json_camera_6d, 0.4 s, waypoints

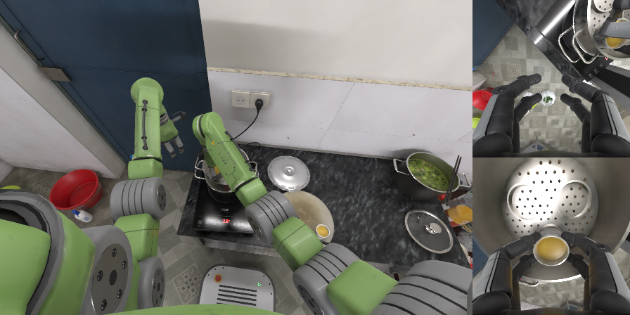R -83 50 791, 0 56 83, 34 78 -53, 30, tips 19 -23 146, 18 23 146, -18 26 146, -18 -26 146. L -243 -32 760, 5 60 80, 63 60 -50, 31, tips 18 24 147, 18 -24 147, -18 -23 146, -18 24 147. Base. Camera 1673, 0 -56 -83
{"right": {"position": [-0.083, 0.050, 0.791], "rotation": [0.939, -0.285, 0.193, 0.344, 0.777, -0.527], "gripper": 0.030, "thumb": [0.019, -0.023, 0.146], "index": [0.018, 0.023, 0.146], "middle": [-0.018, 0.026, 0.146], "ring": [-0.018, -0.026, 0.146]}, "left": {"position": [-0.243, -0.032, 0.760], "rotation": [0.778, -0.525, 0.346, 0.627, 0.601, -0.496], "gripper": 0.031, "thumb": [0.018, 0.024, 0.147], "index": [0.018, -0.024, 0.147], "middle": [-0.018, -0.023, 0.146], "ring": [-0.018, 0.024, 0.147]}, "base": [0.000, 0.000, 0.000]}

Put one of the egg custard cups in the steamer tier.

{"right": {"position": [-0.082, 0.051, 0.793], "rotation": [0.939, -0.286, 0.193, 0.345, 0.778, -0.526], "gripper": 0.015, "thumb": [0.018, -0.008, 0.141], "index": [0.020, 0.002, 0.138], "middle": [-0.016, 0.002, 0.138], "ring": [-0.016, -0.003, 0.138]}, "left": {"position": [-0.243, -0.032, 0.760], "rotation": [0.778, -0.525, 0.346, 0.627, 0.601, -0.495], "gripper": 0.031, "thumb": [0.018, 0.023, 0.147], "index": [0.018, -0.024, 0.147], "middle": [-0.018, -0.024, 0.147], "ring": [-0.018, 0.025, 0.146]}, "base": [0.000, 0.000, 0.000]}
